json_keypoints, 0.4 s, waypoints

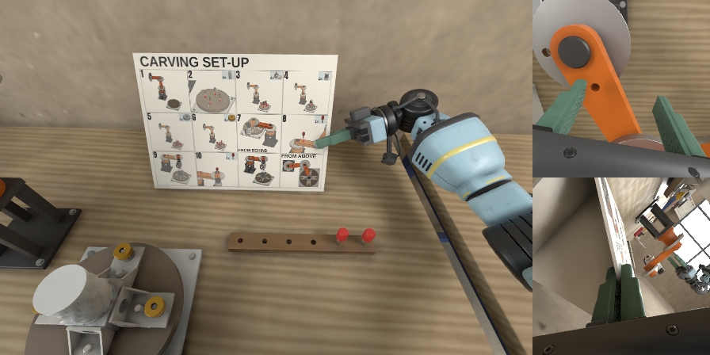R 615 -127 110, -14 95 -29, -87 2 50, 3. L 477 544 282, 0 1 -100, 29 96 1, 72. Base. Head 0 50. Camera 210 0 467, 64 0 -77, 0 -100 0
{"right": {"points": [632.3, -240.5, 145.2, 625.0, -127.4, 104.3, 605.1, -126.9, 115.6]}, "left": {"points": [477.5, 543.4, 401.9, 490.9, 588.1, 282.2, 463.9, 500.3, 281.6]}, "base": [0.0, 0.0, 0.000], "head": [-0.001, 0.873]}

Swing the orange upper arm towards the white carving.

{"right": {"points": [632.4, -240.4, 144.8, 623.9, -127.4, 104.1, 606.5, -126.9, 114.0]}, "left": {"points": [516.5, 530.4, 387.5, 504.5, 575.4, 267.8, 529.1, 486.9, 267.3]}, "base": [-0.1, 0.1, 0.000], "head": [0.001, 0.873]}
